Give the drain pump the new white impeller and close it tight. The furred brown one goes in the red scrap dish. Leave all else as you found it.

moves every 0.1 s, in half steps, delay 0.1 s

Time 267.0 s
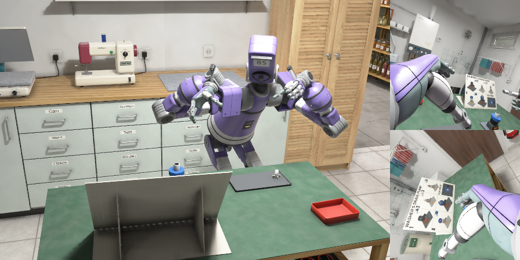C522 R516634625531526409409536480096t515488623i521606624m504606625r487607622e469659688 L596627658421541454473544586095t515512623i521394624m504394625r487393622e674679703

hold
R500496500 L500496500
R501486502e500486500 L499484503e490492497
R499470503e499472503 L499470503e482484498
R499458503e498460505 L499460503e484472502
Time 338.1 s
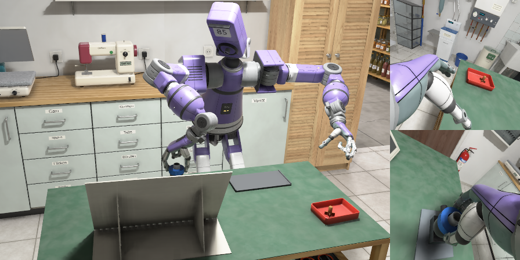C522 R488682594499600500404499527051t516513624i524580625m506578625r490543556e469602637 L647674620444564448432500573095t515512623i524394624m507394626r490460566e671624734

R503500501502604499500
R502502499502604499500
R502502499500604500500
R502502499500604500500e486532503
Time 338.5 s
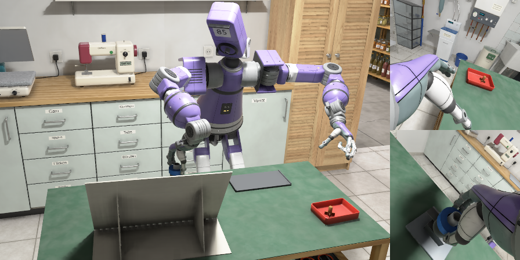C522 R488682594499600501451498587051t516512624i524580625m506578625r490543556e474609633 L646674620444564448432500573095t515512623i524394624m507394626r490460566e671624734

R502502499500604500500
R501502497499606498500i498495500m500496499
R499500498499606498500
R499500498499604498500
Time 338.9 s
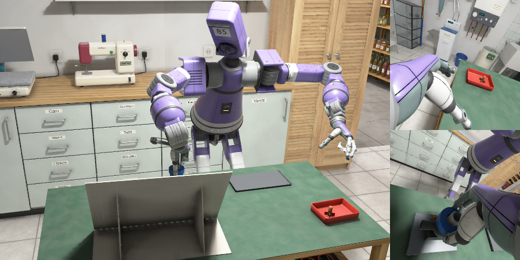C522 R489682593500600501526499597051t516512624i524580625m506577625r490543556e470614634 L646674620444564448432500573095t515512623i524394624m507394626r490460566e671624734

R499502498500606500500e415494546
R499502498499606498500
R497500499499604498500
R498500501499604498500
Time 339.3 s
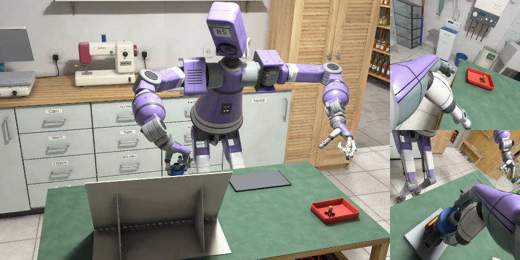C522 R488682592500600501587499550052t515512624i523579625m506577625r490543556e453613643 L646674620444564448432500573095t515512623i524394624m507394626r490460566e671624734

R498502501497606499500e420488581
R498502501497602499500
R499502503497594499500e449490567
R499502503498584501500
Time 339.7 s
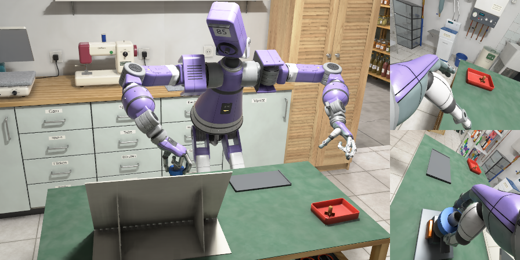C522 R487682592501600501597499476052t515512624i523580625m506578625r490543556e438609659 L646674620444564448432500573095t515512623i524394624m507394626r490460566e671624734

R501500502497566499500t502509499i500497500m500498500
R501500502497536499500t501501500i500499500m500499500
R503500501497512499500t500499500i500501500m500501500
Rt500498500i500502500m500501500
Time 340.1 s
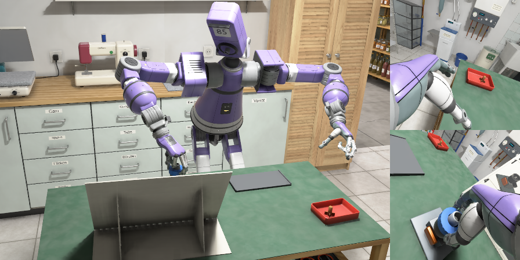C522 R487682592501600500575499434052t514512624i523580626m506578625r490543556e434605666 L646674620444564448432500573095t515512623i524394624m507394626r490460566e671624734

R503500501498486501500t501498500i500502500m500502500
R502500499501456502500t501498500i500503500m500503500
R502502499501432502500t501494500i500507500m500509500r500499503
R504500499499414498500t500493500i500509500m500511500r500499505
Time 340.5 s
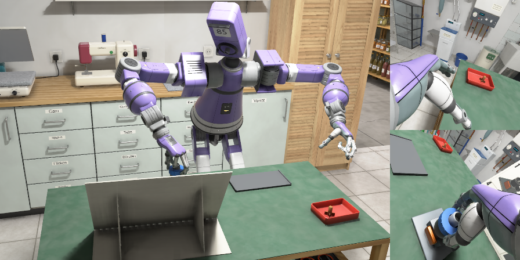C522 R487682592500600500583499445057t514509624i523582626m506580625r490543556e434607664 L646674620444564448432500573095t515512623i524394624m507394626r490460566e671624734

R504500500499402498500i501507500r500499505
R506500500499394498500r500499505e563520424
R506500500500392500500r500499505
R505500502501394502500r500498504
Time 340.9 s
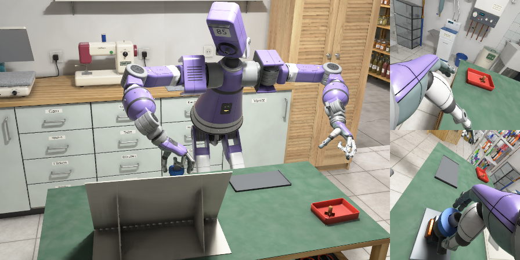C522 R488682592502600500599498511073t514502624i524591626m506591625r490542562e443612652 L646674620444564448432500573095t515512623i524394624m507394626r490460566e671624734

R503500503501394502500
R501500504501392502500
R501500504501392502500
R501500502499390503500e569508469
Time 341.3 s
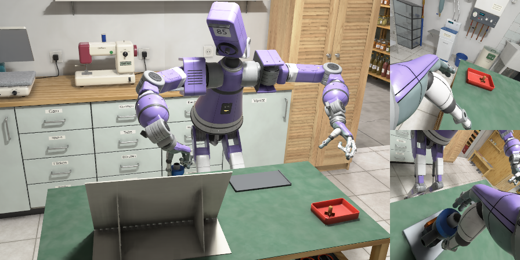C522 R489682593502600501563498578074t514502624i524591626m506591625r490540566e462614638 L646674620444564448432500573095t515512623i524394624m507394626r490460566e671624734

R499500503499394503500
R497500503499394503500
R496498501499392503500
R496498501499392503500
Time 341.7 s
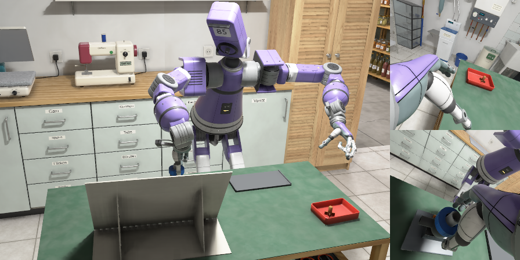C522 R489682594502600502489498599074t514502624i524591626m506591625r490540566e473614633 L646674620444564448432500573095t515512623i524394624m507394626r490460566e671624734

R496498501499394503500
R496498500498392501500e480464514
R496500500500392500500
R496500500500394500500
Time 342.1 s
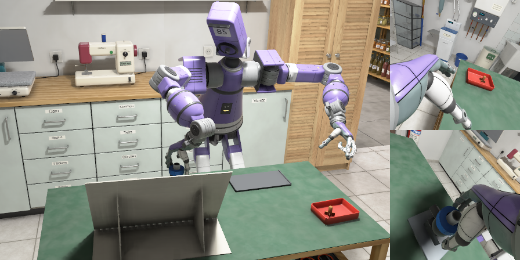C522 R489682594499600502421498561074t514502624i524591626m506591625r490540566e473606635 L646674620444564448432500573095t515512623i524394624m507394626r490460566e671624734

R496498501500396500500e456474526
R498498501499396498500
R497500499499396498500
R497500497501392497500e428492547
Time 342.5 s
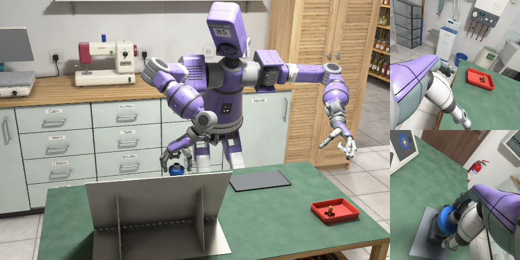C522 R488682594498600501401498487074t514502624i524591626m506591625r490540566e463600640 L646674620444564448432500573095t515512623i524394624m507394626r490460566e671624734

R497500497501394497500t501502500m500499500
R499500496499396498500t501506500i500496500m500495500
R499500498499396498500t500506500i500495500m500494500
R499500498499394498500t500510500i500490500m500490500e423532573
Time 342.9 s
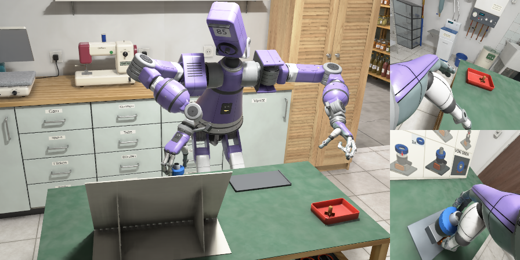C522 R488682594499600501440500420071t515503624i524590626m506590625r490540566e448599652 L646674620444564448432500573095t515512623i524394624m507394626r490460566e671624734

R499500496501394497500t500511500i500489500m500490500
R498500494499422496500t500505500i500499500m500499500
R499498496499464496500t500506500i499500500m500499500r500501498
Rt501511499i499499500m500498499r500500497
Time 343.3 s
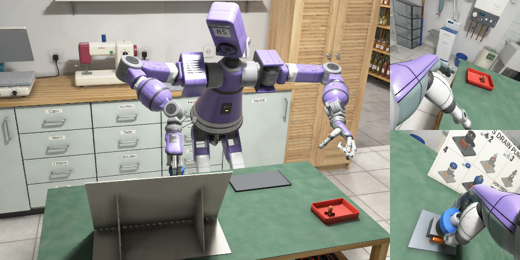C522 R488682593499600500508500400054t515512624i524581626m506582625r490540566e435604665 L646674620444564448432500573095t515512623i524394624m507394626r490460566e671624734

R499500498m500496499
Rt500514498i500494499m500493499r500500497
R499500496500528500500i500494499m500493499r500500497
R499502496500570500500m500492499
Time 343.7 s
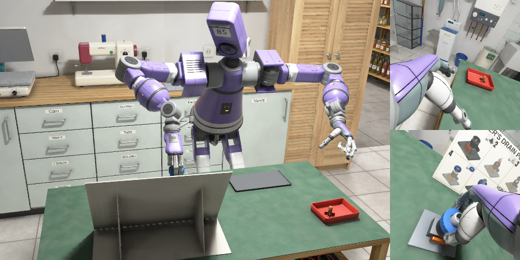C522 R488682593500600500512500401053t516514624i523581626m506582625r490540562e434605666 L646674620444564448432500573095t515512623i524394624m507394626r490460566e671624734

R499502496500600500500r500501497e555476438
R497500497500608500500m500493499
R497500499501610502500t501514499r500501497
R497500499501608502500e583492431
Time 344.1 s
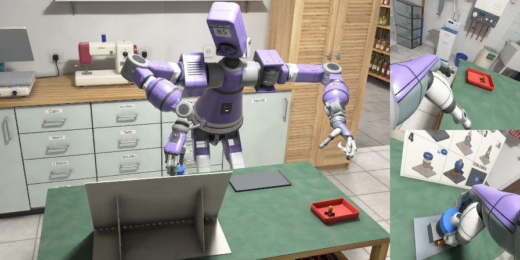C522 R488682593501600500451500413052t515513624i524580625m506581625r490541559e444600655 L647674620444564448432500573095t515512623i524394624m507394626r490460566e671624734

R497500499501608502500
R498502501500610500500r500501499
R498502501500608500500
R499500503503608501500e553524466
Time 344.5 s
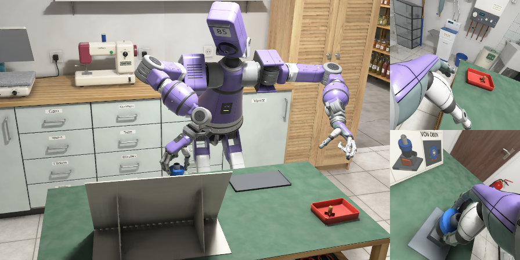C522 R488682593500600499404500474052t516513624i524580625m507581625r490542557e460599642 L647674620444564448432500573095t515512623i524394624m507394626r490460566e671624734

R499500503503606501500
R499502503500606500500
R499502503500606500500
R499500503500606500500e518534485
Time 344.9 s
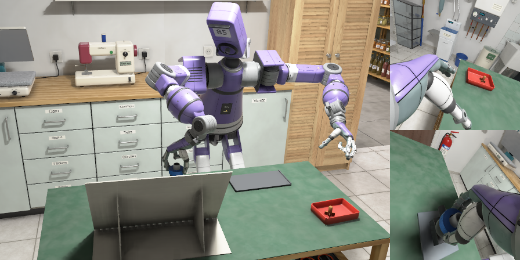C522 R487682593500600500414500551052t516513625i524580625m507581625r490542556e471605635 L646674620444564448432500573095t515512623i524394624m507394626r490460566e671624734

R501500502500606500500
R501502502500606500500
R501502504500606500500
R501500504500604500500e463524510
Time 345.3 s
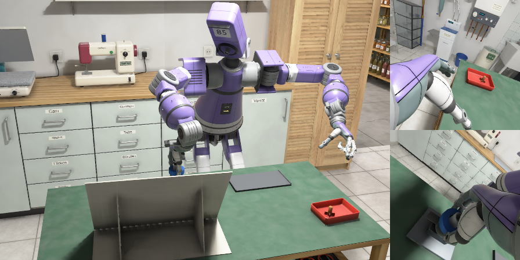C522 R487682593500600500476500597052t517513625i524580625m507581625r490542556e473612633 L646674620444564448432500573095t515512623i524394624m507394626r490460566e671624734

R501500502499604498500
R501502502499606498500
R503502501499608498500
R503500501499608498500
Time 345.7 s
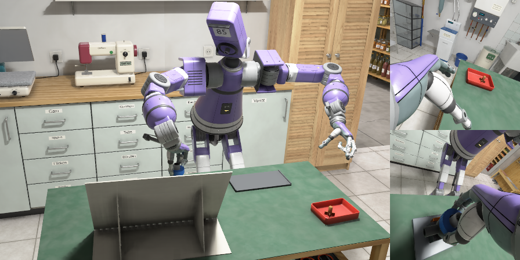C522 R487682593499600500551500586052t516513625i524580625m507580625r490542556e463614637 L646674620444564448432500573095t515512623i524394624m507394626r490460566e671624734

R503500501500606500500
R502500499500608500500e412494573
R502502499499608498500
R502500499499608498500
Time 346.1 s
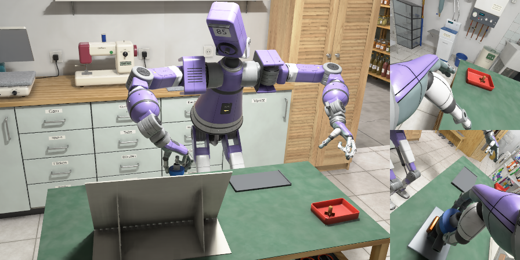C522 R487682593499600500597501524052t516513625i524580625m507580625r490542556e446612650 L646674620444564448432500573095t515512623i524394624m507394626r490460566e671624734

R502500499499600498500
R501502497497586499500
R501502497499576498500t500513498i500497500m500495499r500501499
R502500499499550498500t500505500i500499500m500498500
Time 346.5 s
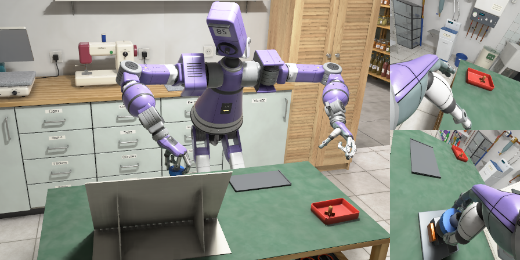C522 R488683593499600500588501453052t516513625i524580625m507580625r490542556e434609664 L646674620444564448432500573095t515512623i524394624m507394626r490460566e671624734

R502500499500522500500t500499500i500501500m500501500r500499500
R501500497500506500500m500501500r500499501
R499500498500498500500t501499500i500502500m500502500e496512501
R500502500500472500500t501499500i500503500m500503500e499528492
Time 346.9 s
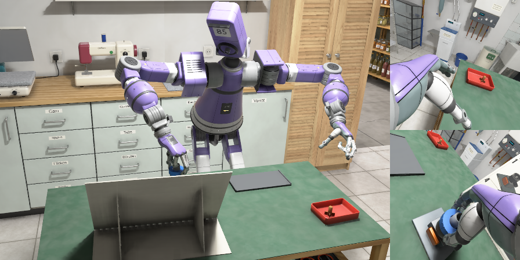C522 R488682593500600500575500434055t515510625i524581625m507581625r490542556e434605666 L646674620444564448432500573095t515512623i524394624m507394626r490460566e671624734

R498502501501440502500t501496500i500505500m500505500
R497500499500420500500t500490500i500509500m500509500r500499504
R499498498501406497500t499492500r500498506
R502500499502396499500t499496500r500498506
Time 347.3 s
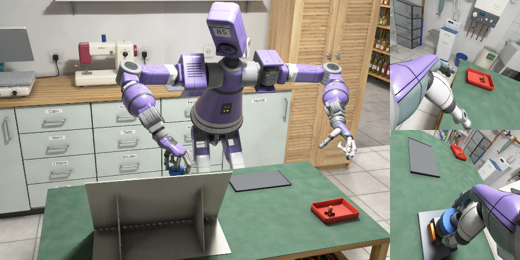C522 R487683593499600500594501465065t516506625i524586625m507587625r490542557e435610662 L646674620444564448432500573095t515512623i524394624m507394626r490460566e671624734

R502500499500394500500r500499505e567514424
R502500499500390500500r500500504
R500502500500392500500
R500500500501392502500
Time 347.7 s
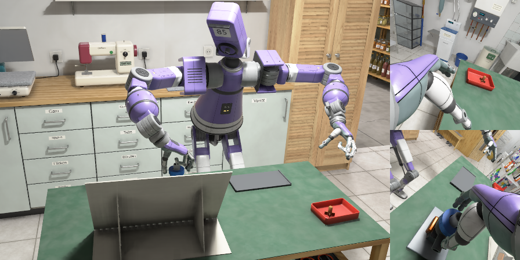C522 R487683593500600500591500541074t515502625i524591625m507591625r490540565e449613647 L646674620444564448432500573095t515512623i524394624m507394626r490460566e671624734

R498500501499392503500
R497500499499392503500e575508460
R497500499500392504500
R497500499500394504500
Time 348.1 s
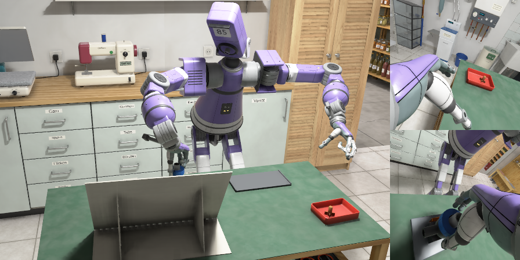C522 R488682593502600500534500594074t515502625i524591625m507592625r490540566e466615636 L646674620444564448432500573095t515512623i524394624m507394626r490460566e671624734

R497500499499392503500
R497500499499394503500e511476500
R499500498499392503500
R499498496499392503500e487468511
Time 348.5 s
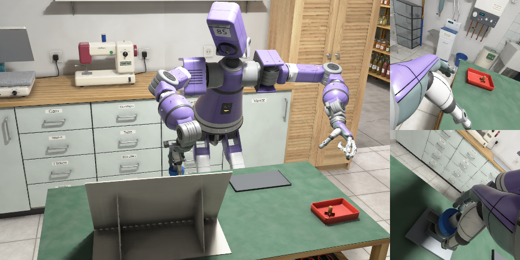C522 R487683593501600500458500591074t515502625i524591625m507592625r490540566e473611634 L646674620444564448432500573095t515512623i524394624m507394626r490460566e671624734

R499498498498392501500e472474515
R499500498500394500500
R499500498500394500500
R500500500498396501500e451478530
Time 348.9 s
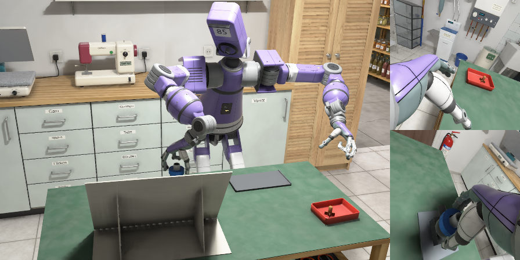C522 R487683593500600500405500532074t515502625i524591625m507592625r490540566e468605637 L646674620444564448432500573095t515512623i524394624m507394626r490460566e671624734

R502500499500396500500
R500500500500396500500
R500500500500396500500
R501500502500396500500t500503499i500495500m500496500
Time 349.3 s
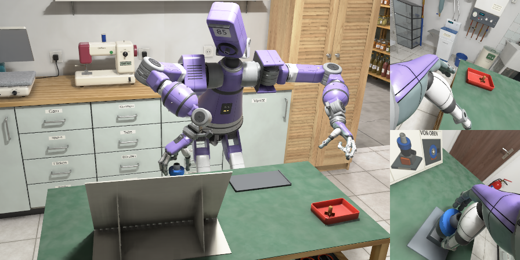C522 R487683592500600500410500456074t515502625i524591625m507592625r490540566e457600644 L646674620444564448432500573095t515512623i524394624m507394626r490460566e671624734

R500500500499396498500t500504499m500495500
R500500500499394498500t500507500i500492500m500491500
R498500501499394498500t500511500i500494500m500488500e430532573
R498500501499406498500t500506500i500494500m500495500
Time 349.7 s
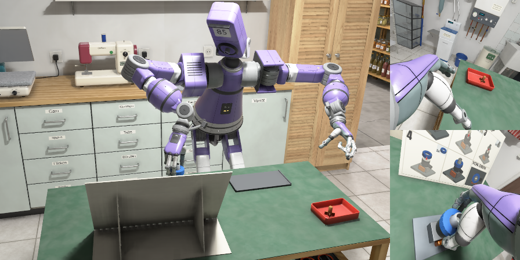C522 R488683593500600500468500405065t515506624i524586625m507586625r490540566e441602658 L646674620444564448432500573095t515512623i524394624m507394626r490460566e671624734

R497500499499446498500t500505500i500495500
R499500498499482498500t499500500i500499500m500499500
Rt499505500i500498500m500496500r500500499
Rt500511499i499496500m500494499r500500497
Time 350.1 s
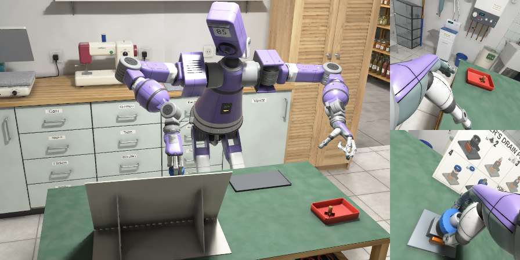C522 R488683593500600500512500401055t516511624i524580625m507582625r490540566e434605665 L646674620444564448432500573095t515512623i524394624m507394626r490460566e671624734

R497500499t500514499i499495500m500494499
R497500499500502500500r500500497
R497500499501532502500t500515499i500494500m499493499r500500497
R497502499501574502500
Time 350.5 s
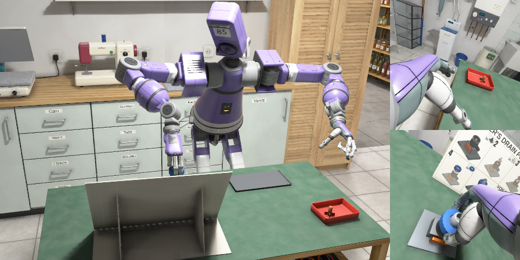C522 R488682593501600500511500401052t516512624i523579625m507580625r490540563e434606666 L646674620444564448432500573095t515512623i524394624m507394626r490460566e671624734

R497502499500600500500r500500497e555478438
R497502499500608500500t499514498r500501497
R497502499500608500500
R497502499501608502500e582488434
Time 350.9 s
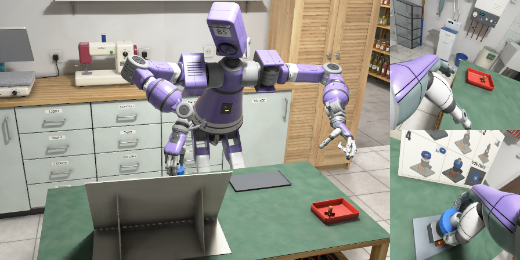C522 R488683593501600500449500414052t516513625i524579626m506580625r490540559e444601654 L647674620444564448432500573095t515512623i524394624m507394626r490460566e671624734

R498502501501608502500i499494499m500493499r500501498
R498502501501608502500
R499500503500606500500e559520460
R499500503500606500500r500501499
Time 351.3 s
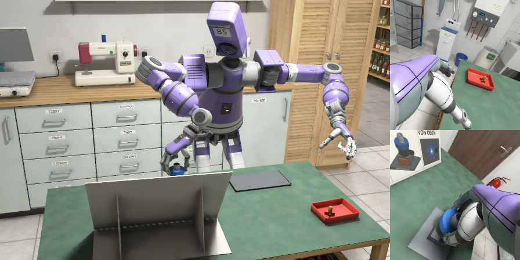C522 R487683592500600500403500477052t515512624i524578625m506580625r490542557e461600642 L647674620444564448432500573095t515512623i524394624m507394626r490460566e671624734

R499502503502606499500
R501502502502606499500
R501500502500606500500e523536482
R501500502500606500500
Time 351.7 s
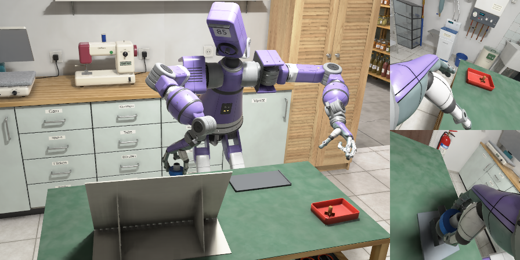C522 R487683593500600500415500553052t515512624i524579625m507580626r490543556e471606635 L646674620444564448432500573095t515512623i524394624m507394626r490460566e671624734

R501502502500606500500
R503502501500604500500
R503500501499608498500
R503500501499606498500
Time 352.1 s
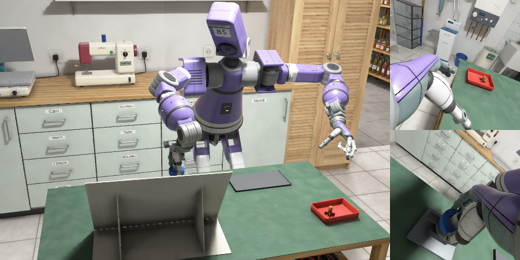C522 R487683593499600500478500598052t515512624i524579625m507580626r490543556e473613633 L646674620444564448432500573095t515512623i524394624m507394626r490460566e671624734

R503500501500604500500e448512520
R503502501500606500500
R502502499500606500500
R502500499498608501500
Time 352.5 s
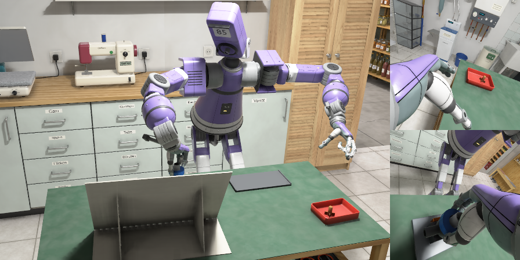C522 R487683593500600500553500585052t516512624i524579625m507580625r490543556e463615637 L646674620444564448432500573095t515512623i524394624m507394626r490460566e671624734

R502500499498606501500e411490565
R501502497499606498500
R501502497499608498500
R499500498497608499500
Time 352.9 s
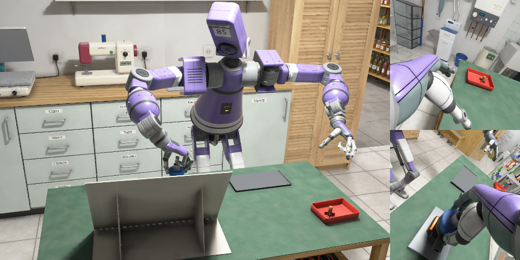C522 R488683593499600500598501522052t516512624i524579625m507580625r490543556e445613650 L646674620444564448432500573095t515512623i524394624m507394626r490460566e671624734

R499502498498600501500e447492568
R499502496500588500500
R499500496499576498500t501511499i499496500m500495499
R501500497499548498500t500504500i500499500m500498500
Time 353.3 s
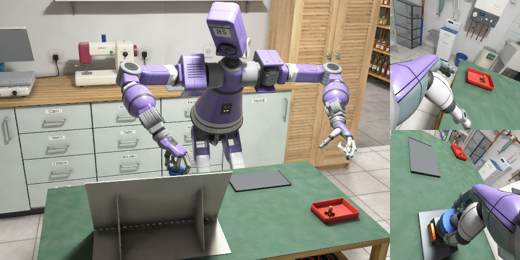C522 R488683593499600501587501451052t515512624i524579625m506580625r490543556e434610664 L646674620444564448432500573095t515512623i524394624m507394626r490460566e671624734

Rt499500500i500501500m500501500
Rt500499500i500501500m500502500
R499502498500494500500t500499500i500502500m500502500
R497502499501466502500t500498500i500503500m500503500
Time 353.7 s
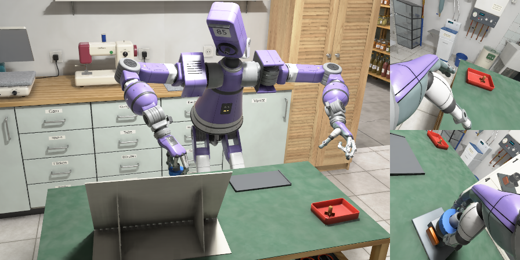C522 R488683593500600500575500434055t515510624i524580625m507581626r490543556e433607666 L646674620444564448432500573095t515512623i524394624m507394626r490460566e671624734

R498500501501436502500t499495500i500507500m500506500r500499502
R500500500500414500500t499491500i500510500m500509500r500499505
R502500499499404498500t500493500r500499505
R503500501501396497500t500497500r500499506e556518429
